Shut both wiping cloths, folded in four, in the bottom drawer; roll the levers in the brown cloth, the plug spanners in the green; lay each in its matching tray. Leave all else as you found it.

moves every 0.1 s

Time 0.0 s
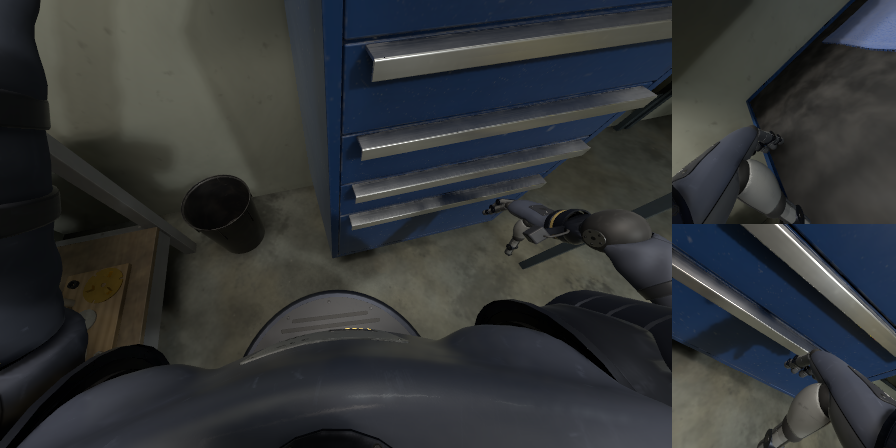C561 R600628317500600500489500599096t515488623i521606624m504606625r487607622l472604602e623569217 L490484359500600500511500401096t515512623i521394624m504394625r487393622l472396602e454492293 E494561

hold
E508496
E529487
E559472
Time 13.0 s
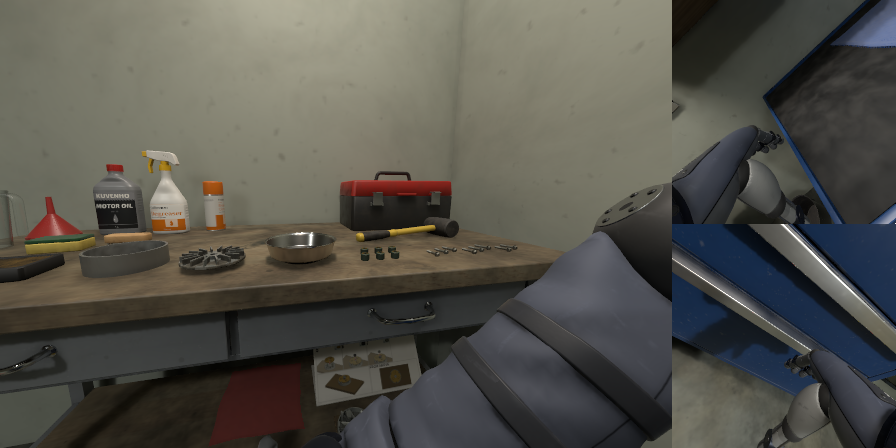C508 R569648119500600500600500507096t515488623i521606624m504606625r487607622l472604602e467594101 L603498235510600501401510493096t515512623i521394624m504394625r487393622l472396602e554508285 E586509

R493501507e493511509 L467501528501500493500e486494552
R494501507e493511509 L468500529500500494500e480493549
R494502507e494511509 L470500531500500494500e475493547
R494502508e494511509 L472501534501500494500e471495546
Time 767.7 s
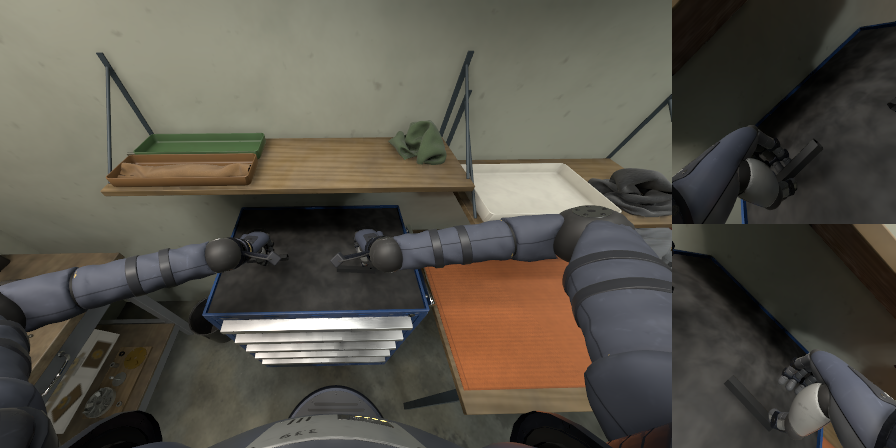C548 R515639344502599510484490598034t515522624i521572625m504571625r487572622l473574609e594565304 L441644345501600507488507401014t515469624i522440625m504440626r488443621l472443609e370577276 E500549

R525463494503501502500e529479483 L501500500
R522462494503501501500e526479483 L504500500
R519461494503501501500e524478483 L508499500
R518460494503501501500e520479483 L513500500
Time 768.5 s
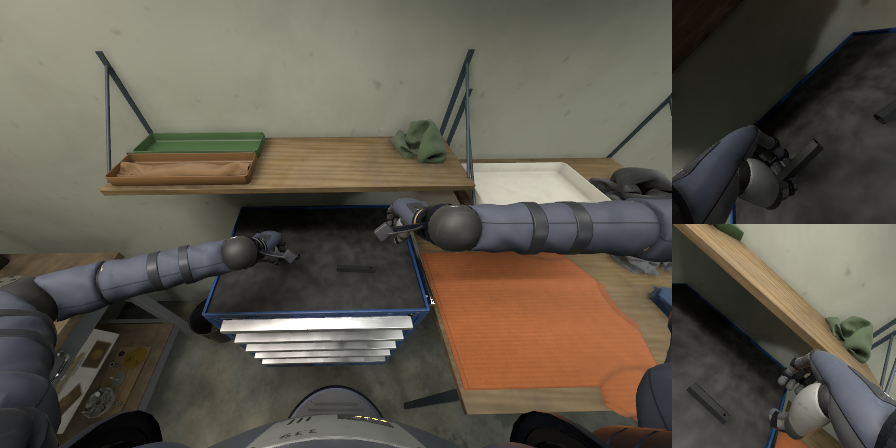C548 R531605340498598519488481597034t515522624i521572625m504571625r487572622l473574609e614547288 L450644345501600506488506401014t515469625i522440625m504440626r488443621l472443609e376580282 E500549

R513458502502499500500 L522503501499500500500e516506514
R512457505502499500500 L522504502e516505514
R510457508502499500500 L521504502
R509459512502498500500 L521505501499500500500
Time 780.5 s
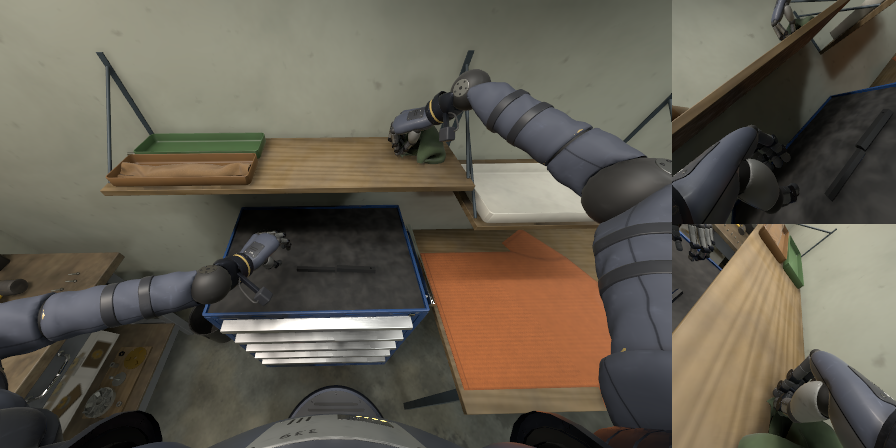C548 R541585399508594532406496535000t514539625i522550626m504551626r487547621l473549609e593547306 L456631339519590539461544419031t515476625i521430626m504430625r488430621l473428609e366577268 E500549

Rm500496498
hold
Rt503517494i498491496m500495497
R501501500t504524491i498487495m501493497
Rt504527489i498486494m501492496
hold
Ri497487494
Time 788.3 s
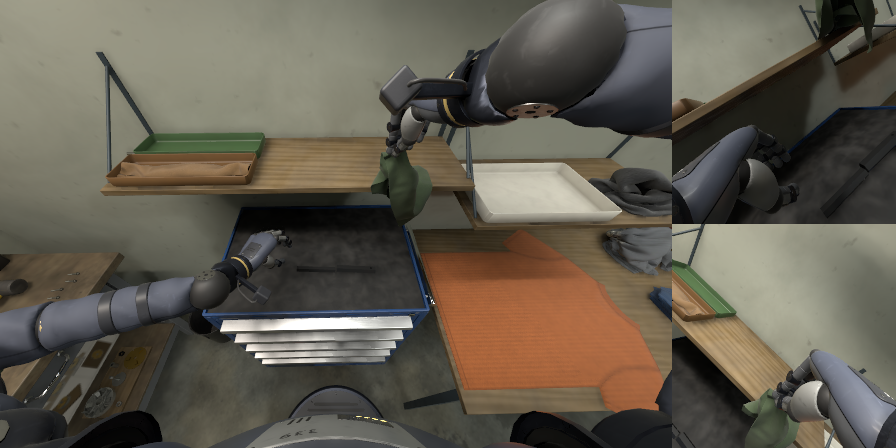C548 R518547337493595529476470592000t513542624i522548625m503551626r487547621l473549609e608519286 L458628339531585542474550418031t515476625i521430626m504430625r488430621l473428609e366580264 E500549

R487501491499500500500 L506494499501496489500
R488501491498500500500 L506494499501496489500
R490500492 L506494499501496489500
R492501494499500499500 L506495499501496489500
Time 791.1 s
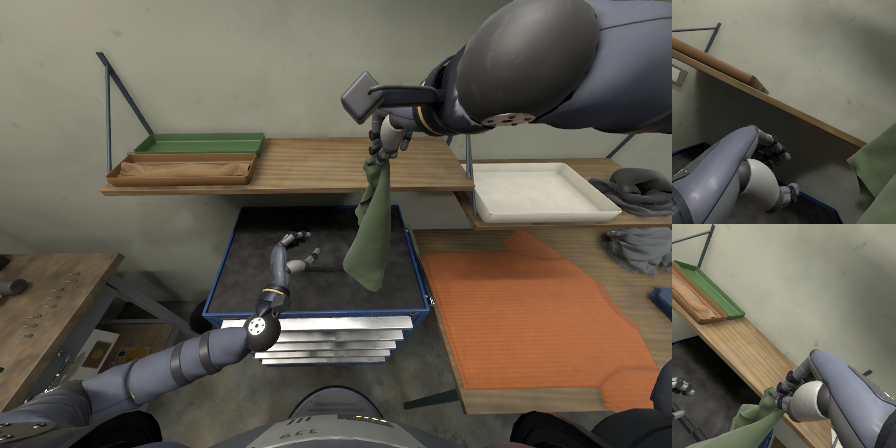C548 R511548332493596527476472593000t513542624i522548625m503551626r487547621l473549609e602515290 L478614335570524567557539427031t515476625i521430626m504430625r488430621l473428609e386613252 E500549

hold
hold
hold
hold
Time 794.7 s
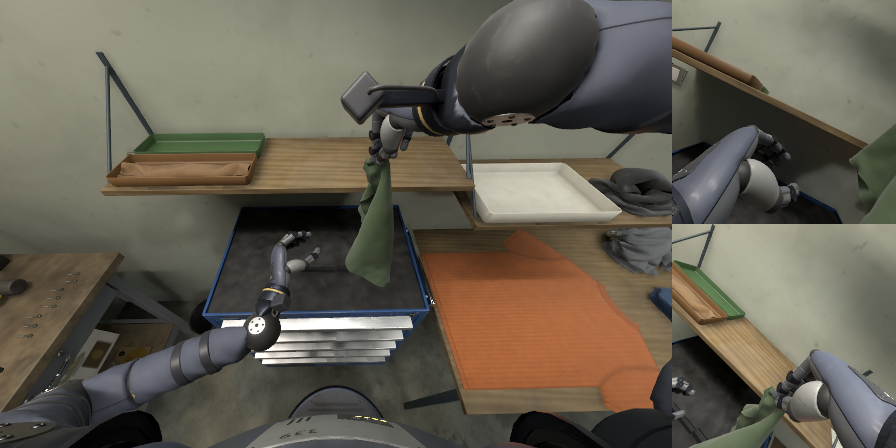C548 R511548332493596527476472593000t513542624i522548625m503551626r487547621l473549609e602515290 L478613335570524567557539427031t515476625i521430626m504430625r488430621l473428609e386613252 E500549

hold
hold
hold
hold
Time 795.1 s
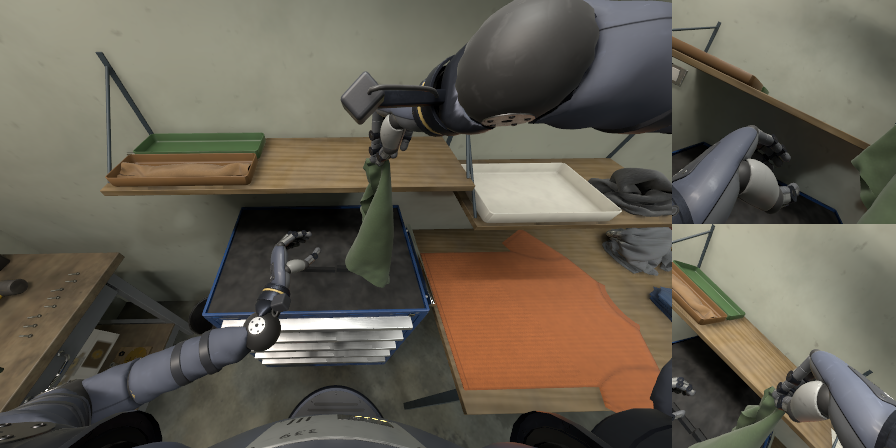C548 R511548332493596527476472593000t513542624i522548625m503551626r487547621l473549609e602515290 L478613335570524567557539427031t515476625i521430626m504430625r488430621l473428609e386613252 E500549

hold
hold
hold
hold
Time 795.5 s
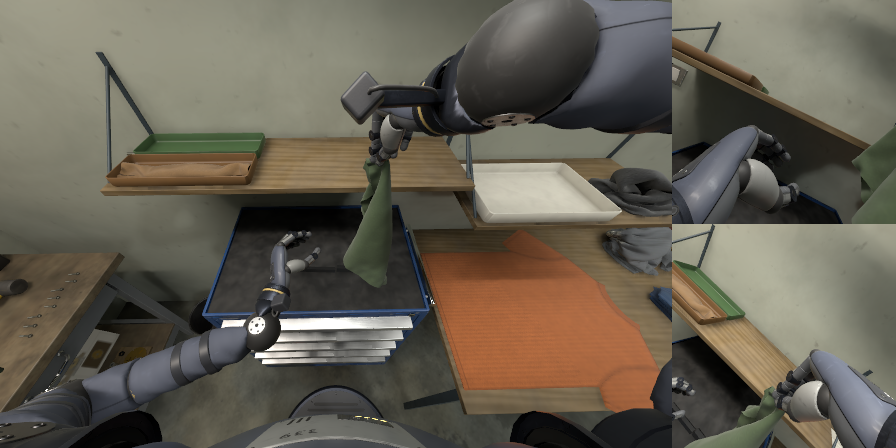C548 R511548332493596527476472593000t513542624i522548625m503551626r487547621l473549609e602515290 L478613335570524567557539427031t515476625i521430626m504430625r488430621l473428609e386613252 E500549

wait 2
R500500500500499500500
R501500500500498500500
R501499500500497500500
R501499500500497500500
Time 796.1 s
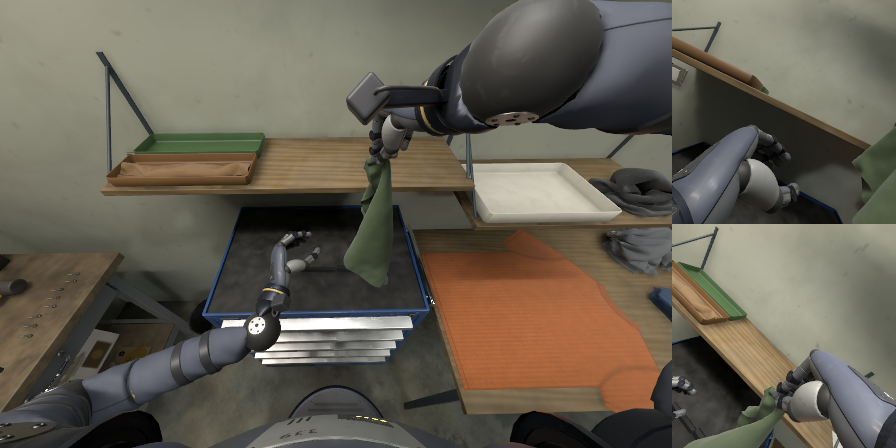C548 R512548332493596527473472592000t513542624i522548625m503551626r487547621l473549609e603516289 L478613335570524567557539427031t515476625i521430626m504430625r488430621l473428609e386613252 E500549

R501499500500496500500
R501500500500496500500
R501500501500496500500
R500500501500495500500
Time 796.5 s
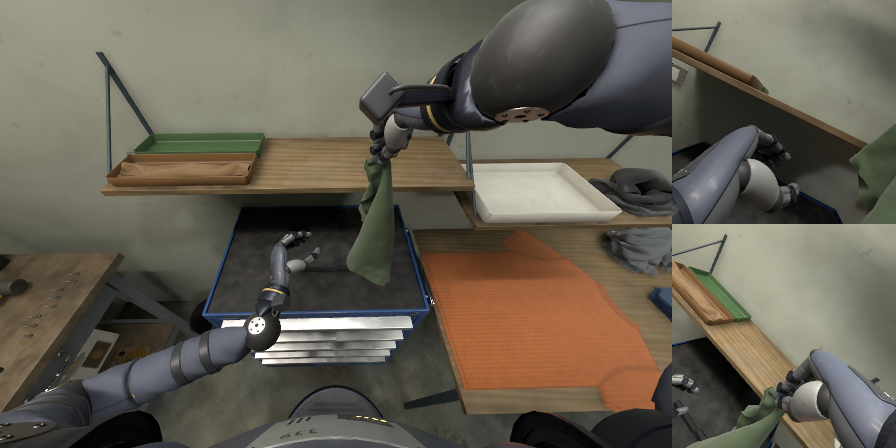C548 R512548332491596526468472591000t513542624i522548625m503551626r487547621l473549609e605518288 L478613335570524567557539427031t515476625i521430626m504430625r488430621l473428609e386613252 E500549

R501500501500495500500
R501500500500495500500
R501500500500495500500
R501500500500495500500
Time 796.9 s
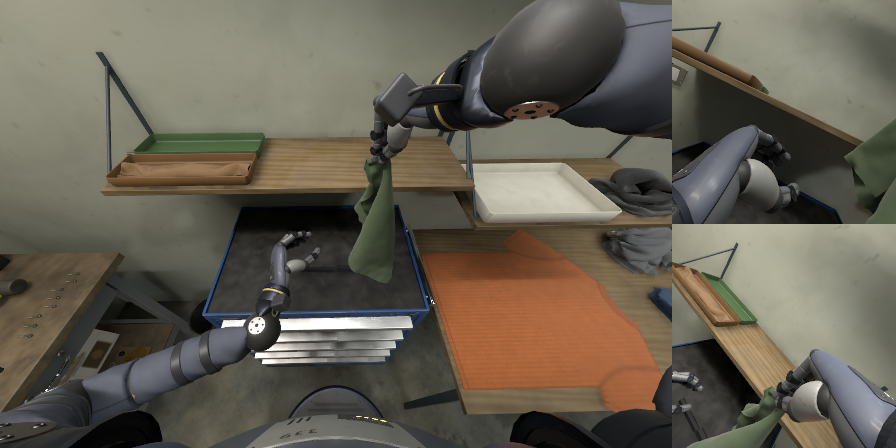C548 R512548332489596525461472588000t513542624i522547625m503551626r487547621l473549609e607520287 L478613335570524567557539427031t515476625i521430626m504430625r488430621l473428609e386613252 E500549

R501500500500496500500
R501499500500496500500
R501499500499495500500
R501500500499495500500
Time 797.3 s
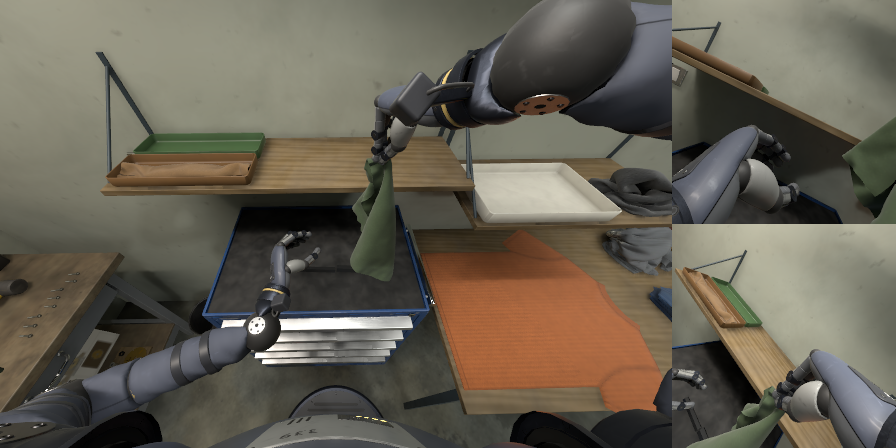C548 R512548332488596524455473585000t513542624i522547625m503551626r487547621l473549609e609521286 L478613336570524567557539427031t515476625i521430626m504430625r488430621l473428609e386613252 E500549

R501500500500495500500
R501500500500496500500
R501500500500496500500
R501500500500495500500
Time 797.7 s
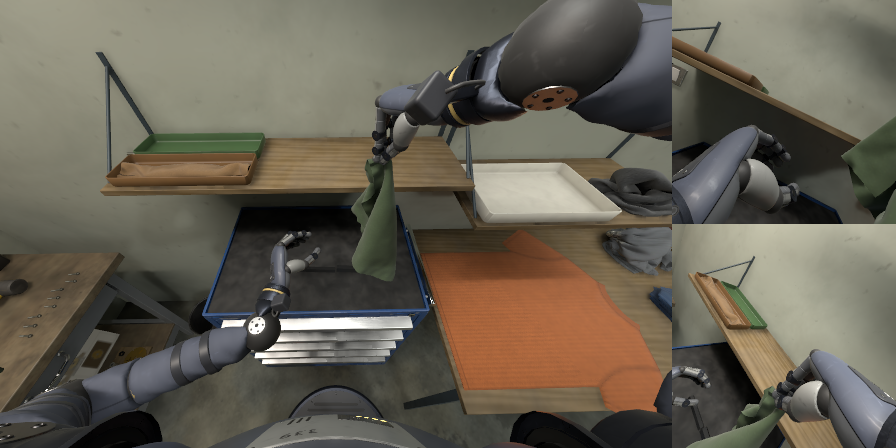C548 R513548333486596523450473582000t513542624i522547625m503551626r487547621l473549609e610523285 L478613335570524567557539427031t515476625i521430626m504430625r488430621l473428609e386613252 E500549

R501500500500495500500
R500500501500495500500
R501500501500495500500
R501500500500496500500
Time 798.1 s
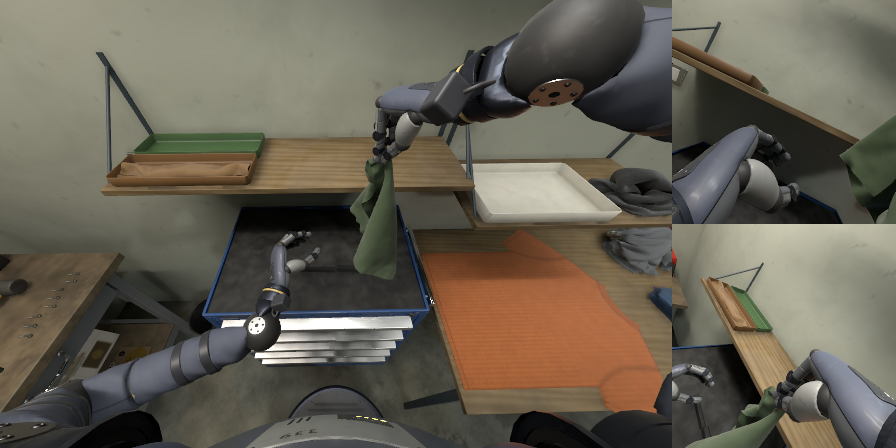C548 R513548333485596522443473578000t513542624i522547625m503551626r487547621l473549609e612525285 L478613335570524567557539427031t515476625i521430626m504430625r488430621l473428609e386613252 E500549

R501500500500496500500
R501500500500495500500
R501500500500495500500
R501499501500495500500e503501497
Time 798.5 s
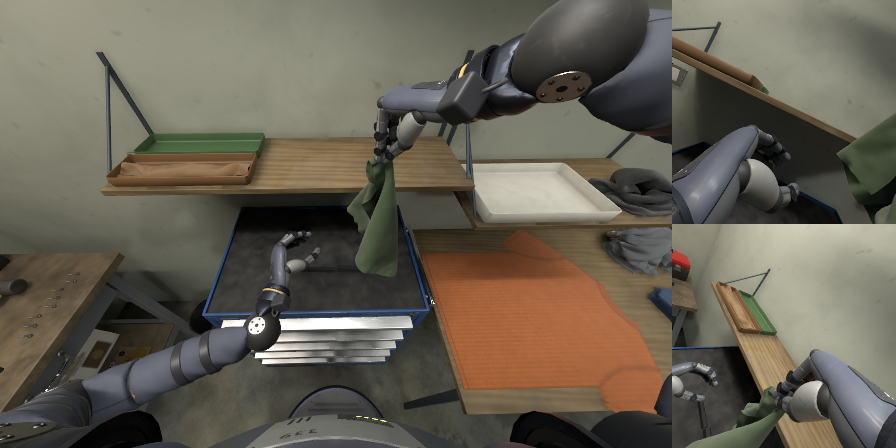C548 R513548333483596521438473574000t513542624i522547625m503551626r487547621l473549609e613527284 L478613336570524567557539427031t515476625i521430626m504430625r488430621l473428609e386613252 E500549

R501500501499496500500e503500497
R501500500500496500500
R501500500500495500500
R501499500500495500500
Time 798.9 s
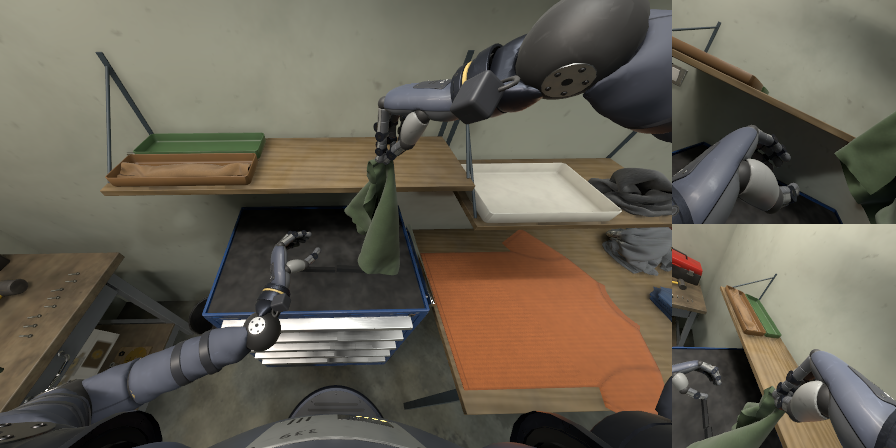C548 R514548333482596520433474570000t513542624i522547625m503551626r487547621l473549609e614527283 L478613336570524567557539427031t515476625i521430626m504430625r488430621l473428609e386613252 E500549

R501499500500495500500
R501500501500495500500
R501500501499496500500
R501500500499496500500
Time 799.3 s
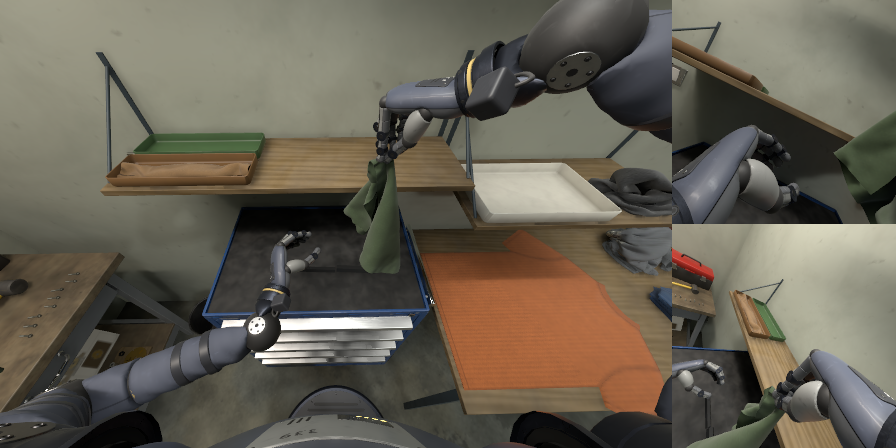C548 R514548333481597518428474565000t513542624i522547625m503551626r487547621l473549609e614529283 L478613335570524567557539427031t515476625i521430626m504430625r488430621l473428609e386613252 E500549

R501500500500495500500
R500499500500495500500
R501499500500496500500
R501500500500496500500
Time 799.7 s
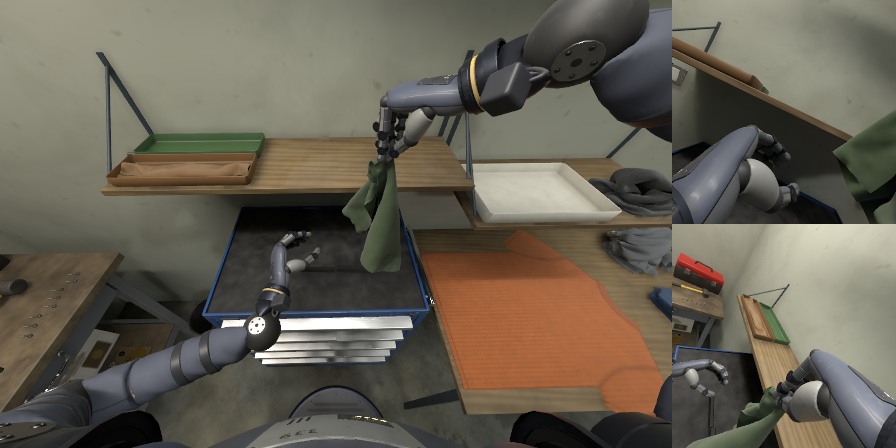C548 R514548333480597516424474560000t513542624i522547625m503551626r487547621l473549609e615530283 L478613335570524567557539427031t515476625i521430626m504430625r488430621l473428609e386613252 E500549

R501501500500495500500
R500500500500495500500
R501500500500495500500
R501500501500495500500
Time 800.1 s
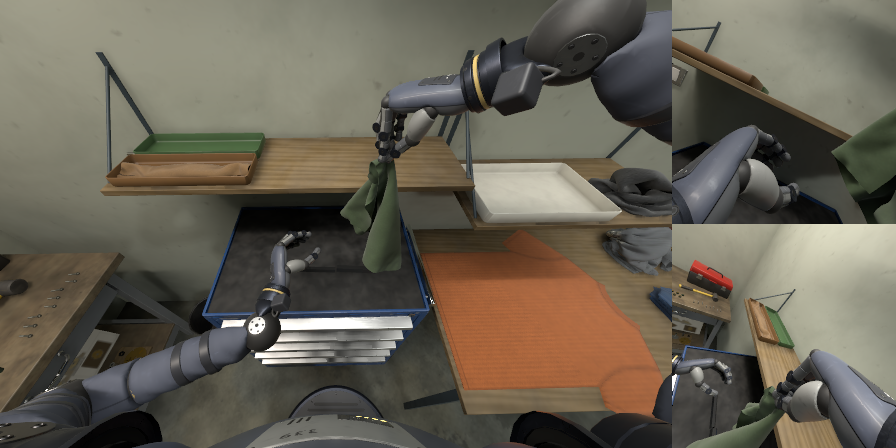C548 R515548333479597515420474554000t513542624i522547625m503551626r487547621l473549609e615532283 L478613335570524567557539427031t515476625i521430626m504430625r488430621l473428609e386613252 E500549

R501500501500496500500
R501499500500496500500
R501500500500495500500
R501500500500495500500
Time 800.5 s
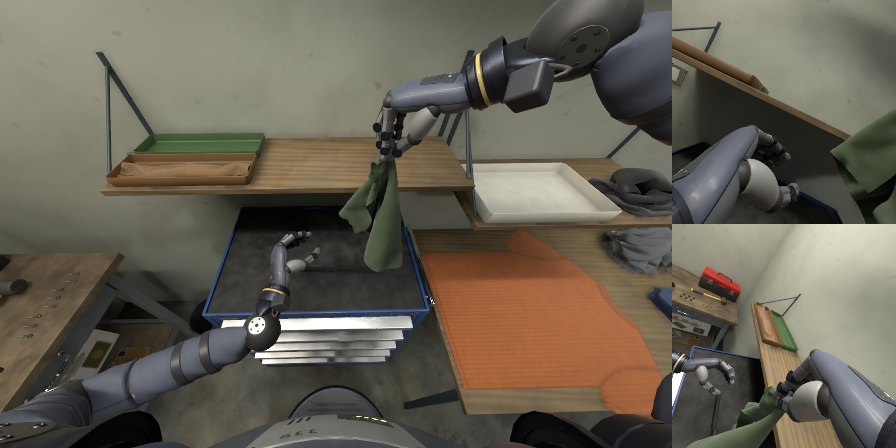C548 R515548334478597513417474549000t513542624i522547625m503551626r487547621l473549609e615533284 L478613336570524567557539427031t515476625i521430626m504430625r488430621l473428609e386613252 E500549

R501500500500495500500
R500499500500495500500
R500499500500495500500
R501500500499496500500
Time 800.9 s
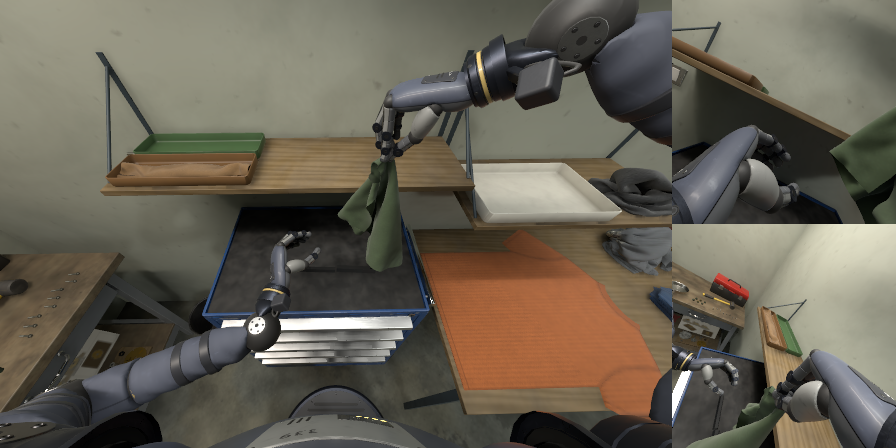C548 R515548334477597512413474542000t513542624i522547625m503551626r487547621l473549609e615534285 L478613335570524567557539427031t515476625i521430626m504430625r488430621l473428609e386613252 E500549

R501500500499496500500
R501500501500495500500
R501500500500495500500
R501500500500496500500
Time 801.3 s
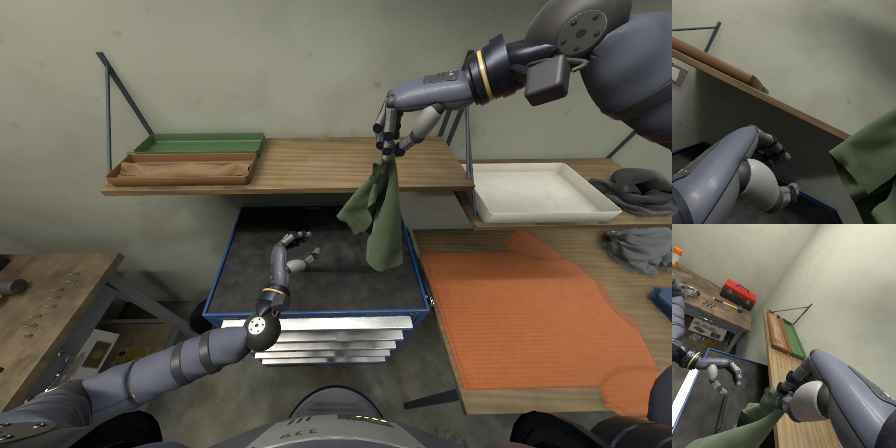C548 R516548334476597509410474536000t513542624i522547625m503552626r487547621l473549609e614536285 L478613335570524567557539427031t515476625i521430626m504430625r488430621l473428609e386613252 E500549

R501500500500496499500
R500500501500496499500e499498501
R500500500500497500500
R500500500500498500500
